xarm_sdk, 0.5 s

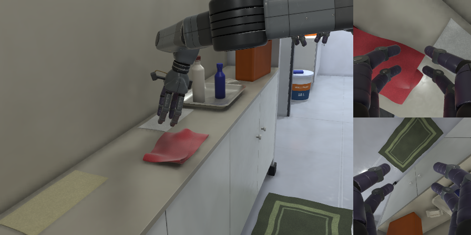R 644 -39 1124, 0 0 -100, 0 100 0, 79, tips 22 -49 176, 22 49 176, -22 49 176, -22 -49 176. L 572 625 925, 15 30 -94, 97 -21 8, 43, tips 22 32 176, 22 -31 176, -22 -31 176, -22 31 176. Camera -434 884 1320, 89 -26 -36, -31 -95 -7
right.set_servo_cartesian([644.0, -39.3, 1123.6, -180.0, 0.0, 180.0])
right.set_gripper_position(446)
right.move_thumb(22.1, -49.4, 175.9)
right.move_index(22.1, 49.1, 175.8)
right.move_middle(-22.1, 49.1, 175.8)
right.move_ring(-22.1, -49.1, 175.8)
left.set_servo_cartesian([572.1, 624.7, 925.3, 175.0, -19.0, 79.3])
left.set_gripper_position(244)
left.move_thumb(22.3, 31.6, 176.2)
left.move_index(22.1, -31.0, 175.9)
left.move_middle(-22.1, -31.3, 176.0)
left.move_ring(-22.1, 31.3, 176.1)

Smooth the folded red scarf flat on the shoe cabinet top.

right.set_servo_cartesian([643.9, -39.2, 1123.7, -180.0, 0.0, 180.0])
right.set_gripper_position(449)
right.move_thumb(22.1, -49.7, 175.9)
right.move_index(22.1, 49.6, 175.5)
right.move_middle(-22.1, 49.6, 175.5)
right.move_ring(-22.1, -49.6, 175.5)
left.set_servo_cartesian([583.4, 626.1, 921.5, 178.4, -17.8, 57.1])
left.move_thumb(22.3, 31.5, 176.4)
left.move_index(22.1, -31.4, 176.0)
left.move_middle(-22.1, -31.1, 176.2)
left.move_ring(-22.1, 31.7, 176.2)
